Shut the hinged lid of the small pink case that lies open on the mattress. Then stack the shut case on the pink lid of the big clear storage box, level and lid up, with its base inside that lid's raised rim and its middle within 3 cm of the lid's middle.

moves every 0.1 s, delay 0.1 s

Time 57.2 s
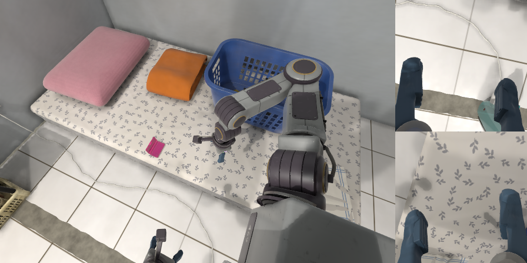C563 R520661314492600504470494595072e569588336 L479663235510592538591507459072e447569181 E433562

hold
B500500497
B501500491
B503499481
B505498471
B506497462
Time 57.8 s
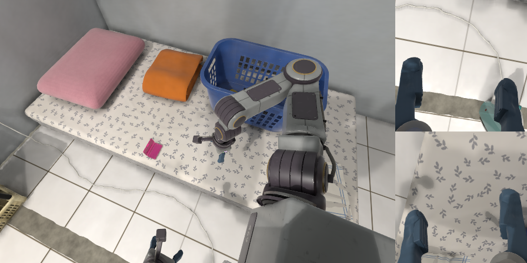C563 R520661314492600504470494595072e568588337 L479663235511592538591507459072e448569180 E433562

B507497454
B509497446
B510497438
B510496432
B511495427
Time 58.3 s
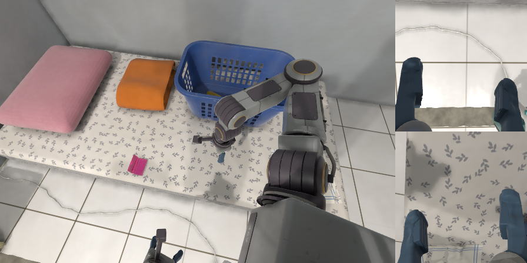C563 R520661314492600504470494595072e566589337 L479663235511592538591507459072e448569179 E433562

B512495424
B512495421
B512495418
B513495417
B513495418
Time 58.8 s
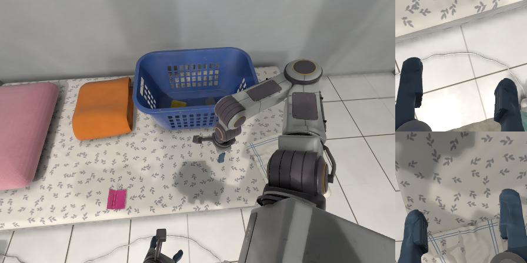C563 R520661314492600504470494595072e566589337 L479663235511592538591507459072e449569178 E433562

B512495420
B512495422
B511495426
B510495431
B510496437
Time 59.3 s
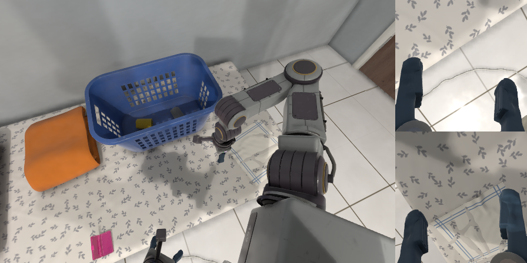C563 R520661314492600504470494595072e567589336 L479663235511592538591507459072e448569179 E433562

B509497444
B507498452
B506498460
B505498469
B504498478
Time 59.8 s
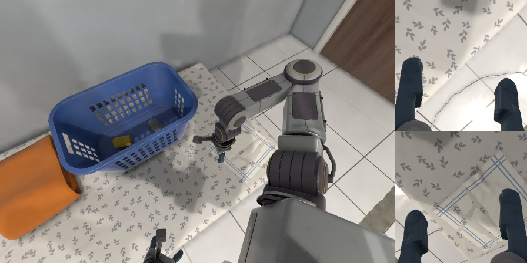C563 R520661314492600504470494595072e568589336 L479663235511592538591507459072e448569180 E433562

B502499488
hold
hold
hold
hold
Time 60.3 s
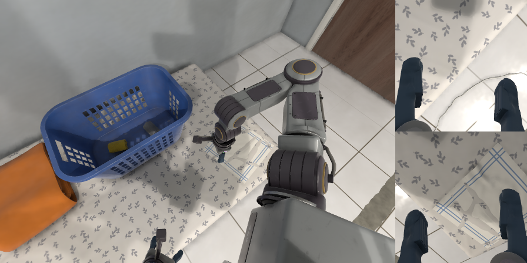C563 R520661314492600504470494595072e569588336 L479663235511592538591507459072e447569182 E433562

hold
E501500
E513501
E538504
E570507
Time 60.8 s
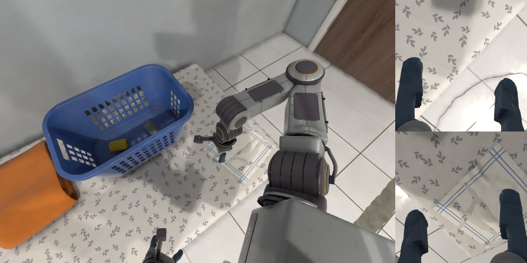C563 R522661314493600504472494596072e572588335 L479663236512592538590507456072e446569183 E435562

E603510
E629512
E646514
E651515
E645514
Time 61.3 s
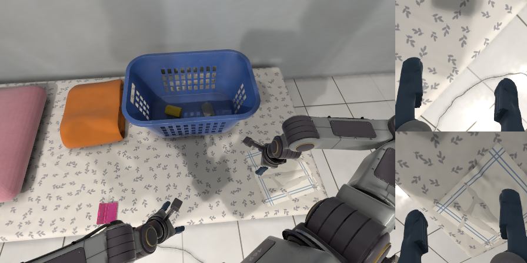C566 R564660289496600507531494595072e617587279 L484662249531592525549507413072e427568225 E469565

E628512
E601510
E567506
hold
hold
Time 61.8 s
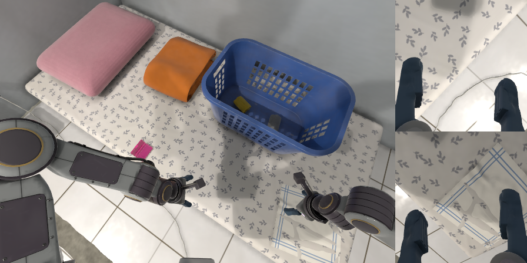C569 R584659247501600508578494562072e622587209 L496661258539592504493507400072e434567269 E503569

hold
hold
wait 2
L499500501
L494503506500497500500
L487506513500493499500
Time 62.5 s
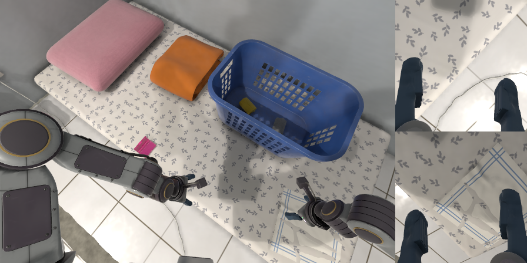C569 R584659245501600508580494559072e621587206 L496661258540592502490507401072e435567271 E504569

L476510523500487499500
L467513532499482498500
L461516538499479498500
L458517540499477498500
L458518541500477498500
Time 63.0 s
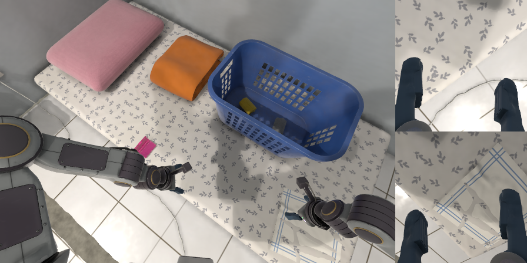C569 R584659245501600508580494559072e621587205 L485666269540591510512506401072e424570269 E504569

L457518541500476498500
L457518541500476498500
L456518541500476498500
L456518542500477498500
L457519541500477498500
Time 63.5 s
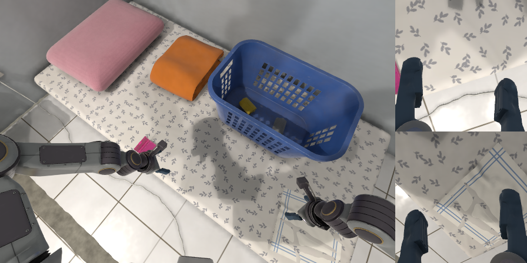C569 R584659245501600508580494559072e621587205 L467673286538590523545504411072e410576264 E504569

L456520542500477498500
L456523542500477498500
L457530541500478498500
L459537539500480498500
L463542535500483499500
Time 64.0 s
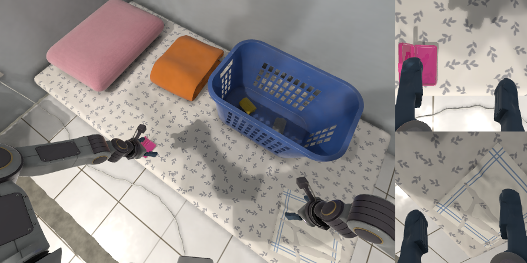C569 R584659245501600508580494559072e621587205 L449683303531589533571501429072e405584261 E504569

L468543531500486499500
L475536524500490499500
L483527517501493499500
L491516510501496500500
hold
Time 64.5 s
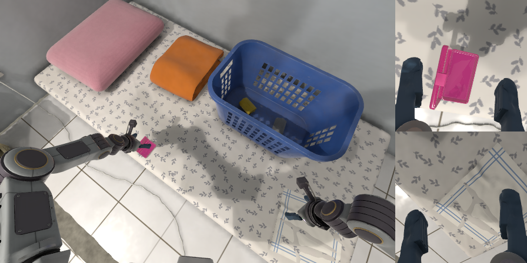C569 R584659245501600508580494559072e621587206 L437698314527589538582500442072e408597263 E504569

hold
hold
L501500500
hold
L497502500500500500460
L491505502500500500460
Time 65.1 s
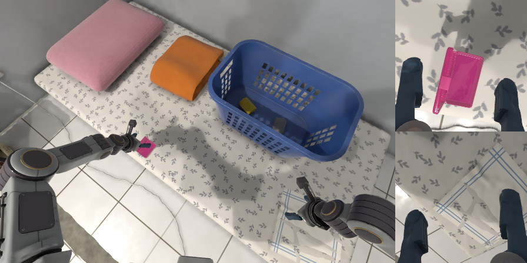C569 R584659245501600508580494559072e621587206 L436700315526589538582500443072e409599263 E504569

L486508503500500500460
L484509503
L487507502500500500460
L492504501500500500460
L497501501500500500466
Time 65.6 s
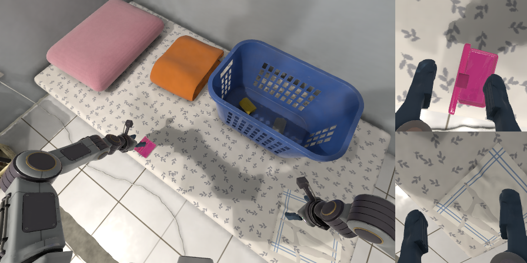C569 R584659245501600508580494559072e621587206 L431702316526589538582500443043e409602262 E504569

L499501500
L500500500500500500479
hold
L500500500
hold
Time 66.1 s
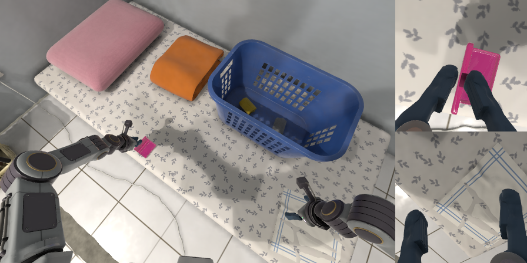C569 R584659245501600508580494559072e621587206 L431703316526589538582500443008e409602262 E504569

L500502500
L500506500
L503507498
L508505494
L514503490
L517504488
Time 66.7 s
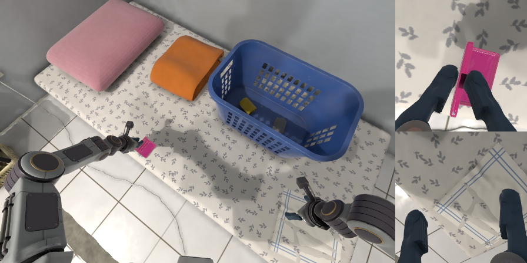C569 R584659245501600508580494559072e621587205 L432704315526589538582500443008e410604262 E504569

L518507487
L518509487
L516512489
L514513490
L511513492
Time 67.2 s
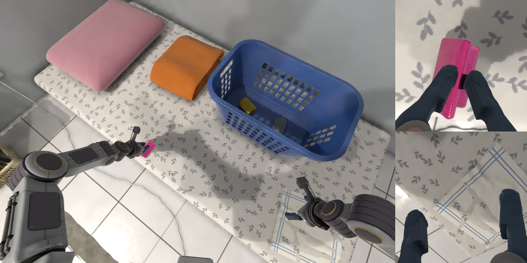C569 R584659245501600508580494559072e621587206 L439708310526589538582500443008e411605263 E504569

L509513493
L507512495
L506511496
L505510497
L503509498
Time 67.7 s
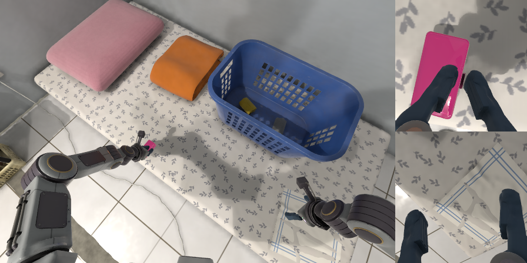C569 R584659245501600508580494559072e621587206 L443713308526589538582500443008e414609263 E504569

L502507498
hold
hold
hold
L498496502
L495492504500500500540
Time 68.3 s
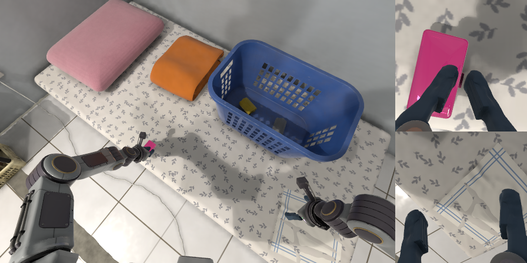C569 R584659245501600508580494559072e621587205 L443714307526589538582500443008e415611263 E504569

L490491509500500500540
L487494511500500500540
L489497509500500500540
L494499505500500500540
L498500501500500500540
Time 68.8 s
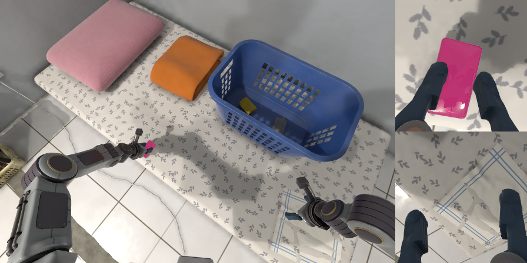C569 R584659245501600508580494559072e621587205 L439712311526589538582500443031e414609263 E504569

L500500500500500500534
hold
hold
hold
L500502500500500500497
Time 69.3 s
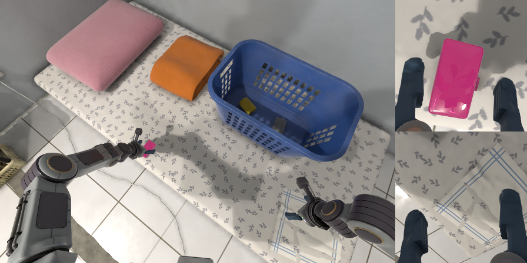C569 R584659245501600508580494559072e621587206 L439712311526589538582500443070e414609263 E504569

L500507500
L500514500500500500495
L500517500
L501517500
L500512500
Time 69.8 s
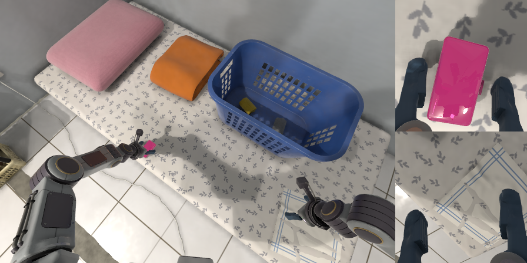C569 R584659245501600508580494559072e621587206 L439716311526589538582500443064e416613262 E504569

hold
hold
L500500500500500500466
hold
hold
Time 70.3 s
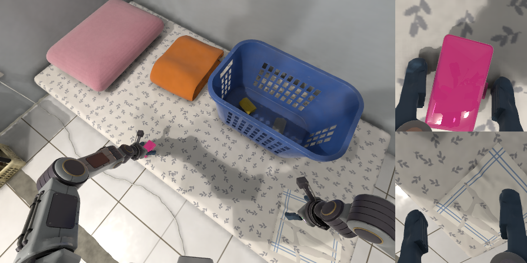C569 R584659245501600508580494559072e621587206 L439719311526589538582500443063e417616262 E504569

hold
hold
hold
hold
hold
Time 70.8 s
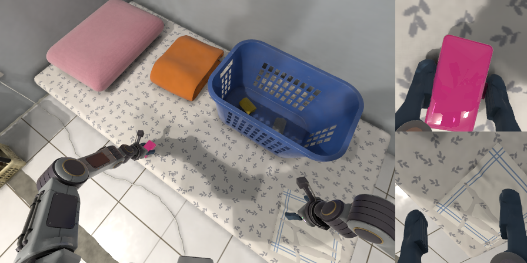C569 R584659245501600508580494559072e621587206 L439718311527589538582500443048e417616262 E504569

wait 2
L500490500
L500479499
L499462498
L499450494
L500441488
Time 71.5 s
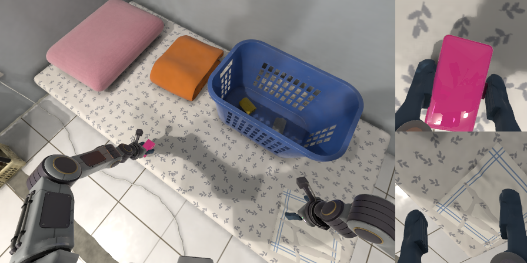C569 R584659245501600508580494559072e621587205 L439713310526589538582500443048e414610263 E504569

L502438481
L503438477
L503438475
L503440475
L503444477
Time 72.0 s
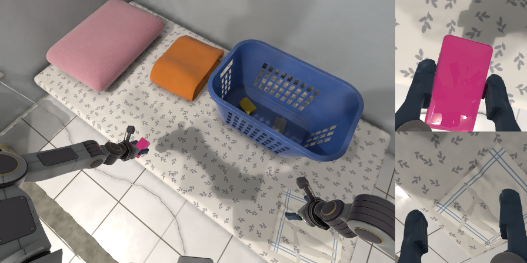C569 R584659245501600508580494559072e621587205 L439687303526588539582501443048e400589258 E504569

L502455481
L502467487
L501481492
hold
hold
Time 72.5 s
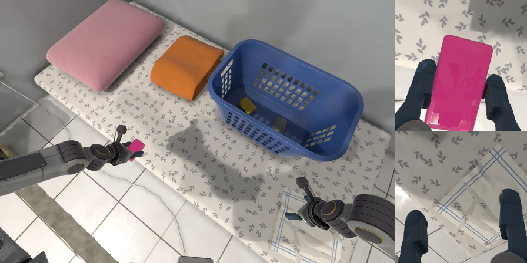C569 R584659245501600508580494559072e621587206 L440670296527588538582500443048e392578248 E504569

hold
hold
E506500
E525497
E554492
E586486
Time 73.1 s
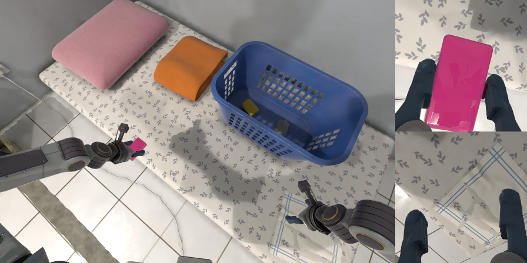C569 R585659240502600508583494555072e619587199 L443669299528589537579500439048e393578253 E507568

E616482
E639478
E653476
E658475
E653476
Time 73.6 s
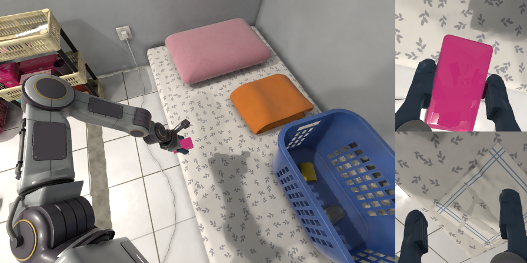C563 R570661187506600506600494492072e572588133 L495671320545589511525500403048e427579315 E545562

E639479
E615483
E585487
E550492
hold
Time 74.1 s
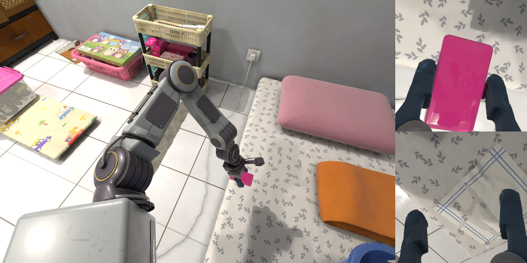C557 R528663154508600501574494433072e497590110 L549672305543589482461500408048e492581342 E583557

hold
hold
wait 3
B499500501
B495503508
B486509521
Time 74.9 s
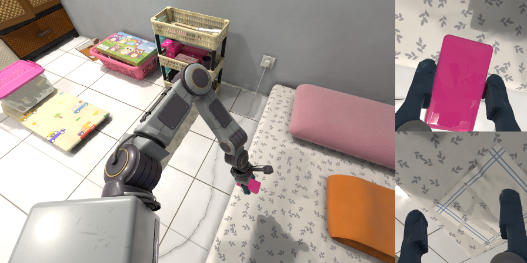C557 R524663152508600500571494430072e491590110 L552673302542589480456500410048e497581343 E586556

B475516536
B464521550
B457524561
B451527568
B449528572
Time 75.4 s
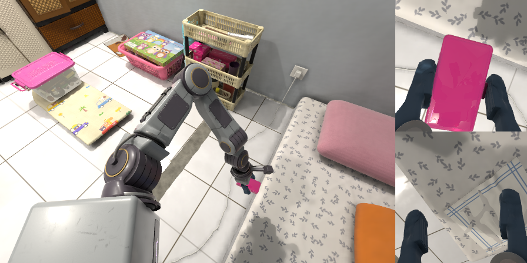C557 R524663152508600500571494430072e491590110 L552673303542589480456500410048e497581342 E586556

L500500498 B448529573
B450527571
B455525565
B462521555
B470517542
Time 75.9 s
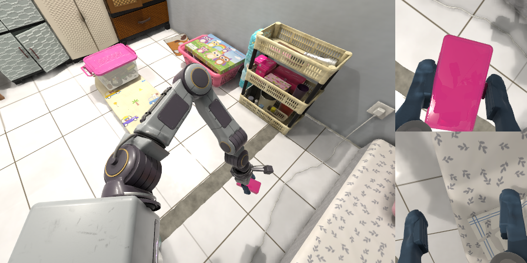C557 R524663152508600500571494430072e491590109 L552672303542589480456500410048e498581342 E586556

B480512528
B491506514
B498502503
B499503499
B497507499
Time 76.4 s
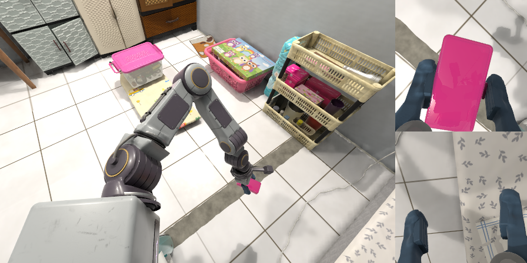C557 R524663152508600500571494430072e491590110 L552673303542589480456500410048e498581342 E586556

B494512500
B491516500
B489519501
B488522501
B486525500
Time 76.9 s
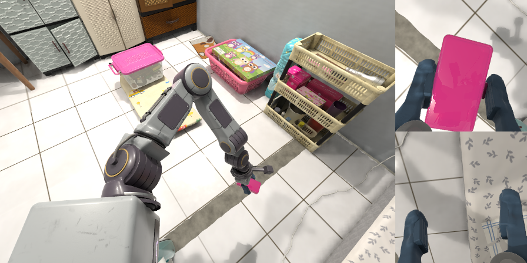C557 R524663152508600500571494430072e491590110 L552673302542589480456500410048e498581342 E586556

B484528500
B483531500
B481535500
B479538500
B478540500
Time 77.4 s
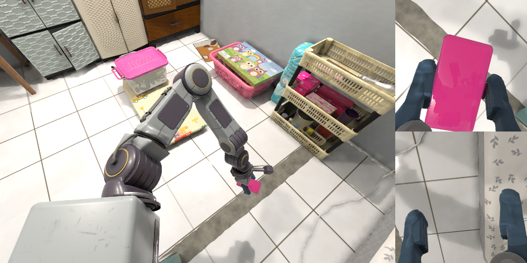C557 R524663152508600500571494430072e491590110 L552673302542589480456500410048e497581343 E586556

B476543500
B475546500
B473549500
B472551500
B471553500
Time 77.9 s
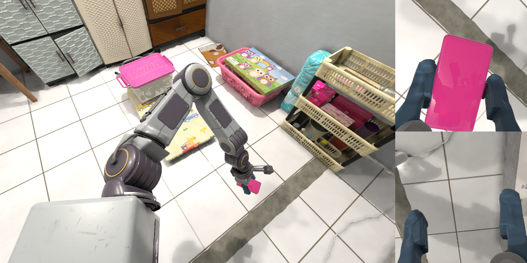C557 R524663152508600500571494430072e491590110 L552673302542589480456500410048e497581343 E586556

B470555500
B468557500
B467559501
B466561501
B466562500
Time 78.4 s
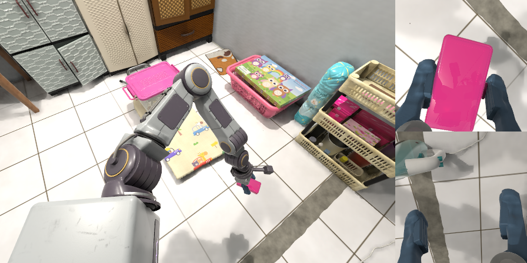C557 R524663152508600500571494430072e491590110 L553673302542589480456500410048e497581343 E586556

B465563500
B464565500
B464566500
B463567500
B463567500
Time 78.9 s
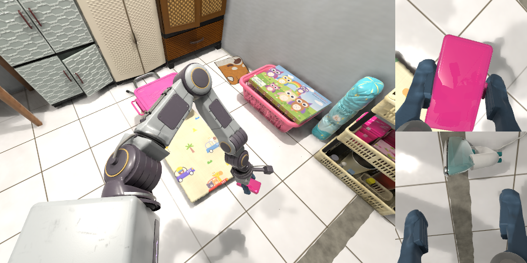C557 R524663152508600500571494430072e491590110 L552673302542589480456500410048e497581343 E586556

B463567500
B463568500
B462568500
B462568500
B463567501
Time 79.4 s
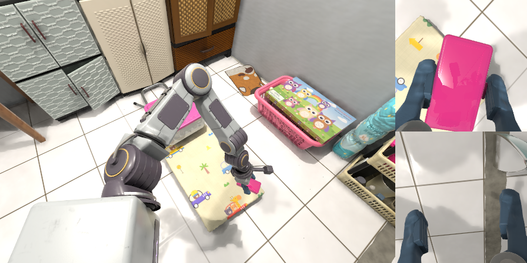C557 R524663152508600500571494430072e490590110 L553673302542589480456500410048e497581343 E586556

B463567501
B463566500
B464566500
B465564500
B465563500
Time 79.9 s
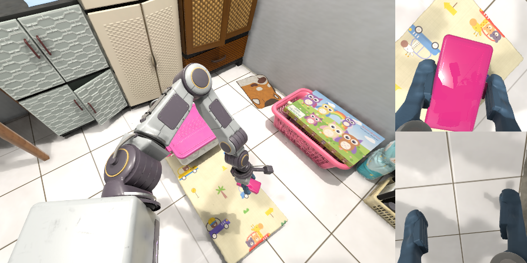C557 R524663152508600500571494430072e491590110 L552673302542589480456500410048e497581342 E586556

B466562500
B467560500
B468558500
B469557500
B470555500
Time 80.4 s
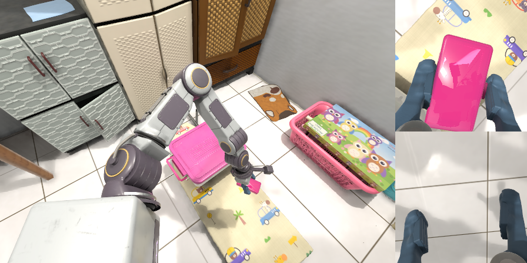C557 R524663152508600500571494430072e491590110 L552673302542589480456500410048e497581342 E586556

B471552500
B472550501
B473548501
B475545500
B477542500
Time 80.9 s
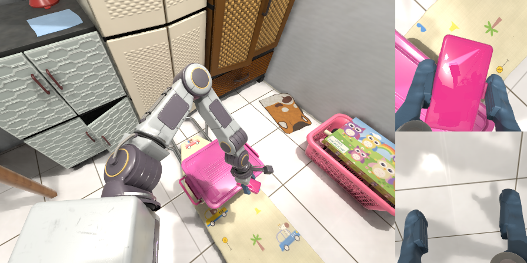C557 R524663152508600500571494430072e491590110 L552673302542589480456500410048e497581342 E586556

B479539500
B480536500
B481533500
B483531500
B485528500
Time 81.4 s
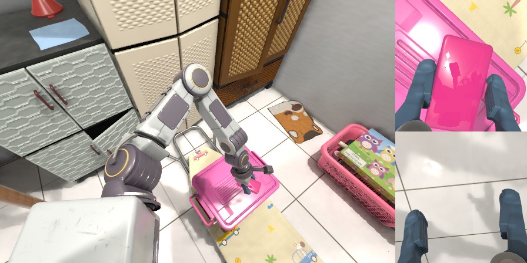C557 R524663152508600500571494430072e491590110 L552673302542589480456500410048e497581342 E586556

B487524500
B489520500
B491517500
B493513500
B494510500
